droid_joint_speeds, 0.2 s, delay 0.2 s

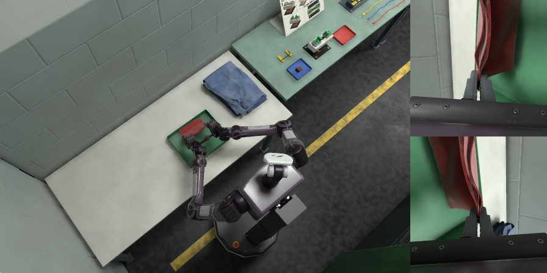R joints 42 32 -70 92 -3 -57 -13, 631 -74 134, 78 3 -63, 63 -2 78, 4. L joints 24 24 -47 91 1 -51 -42, 637 78 129, 77 -11 -63, -62 4 -78, 4. Torso joints 816. Base. Camera -49 501 2206, 28 -23 -93, -62 -78 1

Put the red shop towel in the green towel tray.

[-0.03, 0.06, -0.06, 0.05, 0.07, 0.06, -0.01, 1.00, -0.03, 0.01, -0.08, 0.01, 0.13, 0.00, -0.01, 1.00, 0.000, 0.000, 0.000, 0.00]
